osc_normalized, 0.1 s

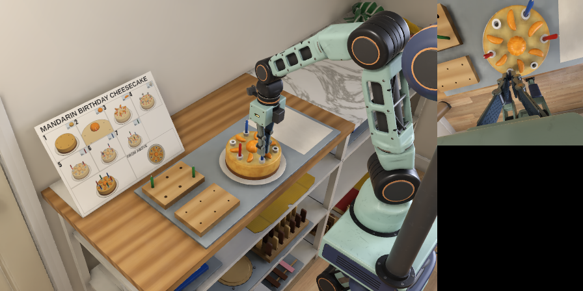R 416 -1 135, 0 0 -100, -1 -100 0, 8. Base. Camera -165 855 1016, 51 -57 -65, -74 -67 1

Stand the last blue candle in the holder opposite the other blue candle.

[0.000, 0.000, 0.006, 0.001, -0.004, -0.001, 0.67, 0.000, 0.000, 0.000]
